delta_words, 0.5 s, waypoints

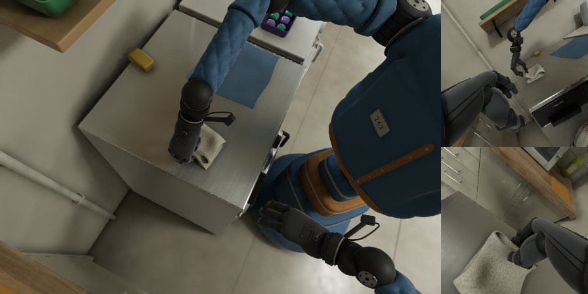R -16 723 291, 13 97 22, -48 26 -84, 6, tips 17 35 124, 25 59 125, 6 58 125, -13 56 121. L 204 653 99, -24 93 28, 84 34 -42, 52, tips 17 -13 124, 27 -81 124, 6 -81 124, -16 -81 121. Camera 1618, 9 92 39, 100 -9 0

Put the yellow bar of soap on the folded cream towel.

R left 6 up 2 near 9 tipnear 4 tipleft 2 open 17t500490499i501510499m500511500r499512500 L right 0 close 1t500500500i500500500m500500500r500500500
